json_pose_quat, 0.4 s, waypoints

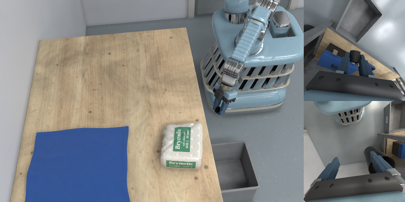R 451 18 899, 0 0 -100, 0 100 0, 94. L 333 678 645, 22 17 -96, -48 88 5, 30. Camera 648 1740 1971, -1 -65 -76, -100 8 -5
{"right": {"position": [0.451, 0.018, 0.899], "rotation": [0.001, 0.000, -1.000, 0.001], "gripper": 0.094}, "left": {"position": [0.333, 0.678, 0.645], "rotation": [0.130, -0.240, 0.960, 0.058], "gripper": 0.030}}

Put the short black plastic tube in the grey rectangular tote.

{"right": {"rotation": [0.001, 0.000, -1.000, 0.000]}, "left": {"position": [0.328, 0.694, 0.491], "rotation": [0.099, -0.219, 0.969, 0.048], "gripper": 0.001}}
